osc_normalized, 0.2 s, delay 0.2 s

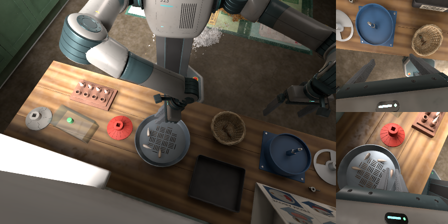R 527 -62 52, 4 -40 -91, -100 -9 0, 21. L 521 433 158, 0 0 -100, 0 -100 0, 128. Base. Camera 847 -25 851, -40 1 -91, -4 100 2

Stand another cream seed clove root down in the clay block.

[0.001, -0.006, -0.080, 0.000, 0.000, 0.000, 0.72, 0.000, 0.000, 0.000, 0.000, 0.000, 0.000, -1.00, 0.000, 0.000, 0.000]
